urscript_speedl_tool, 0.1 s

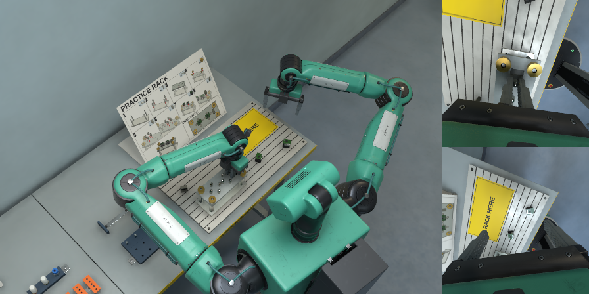R 284 1422 1173, -1 100 0, 97 1 -24, 110. L 101 1519 946, 0 100 0, 72 0 -69, 11. Base. Camera 1616, 4 82 57, 100 -4 0

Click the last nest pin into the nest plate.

speedl(in_tool([0.000, 0.000, 0.000, 0.00, 0.00, 0.00]), a=5) # right
rq_move(0) # right
speedl(in_tool([0.000, 0.000, 0.021, 0.00, 0.00, 0.00]), a=5) # left
rq_move(255) # left
set_base([0.000, 0.000, 0.00])
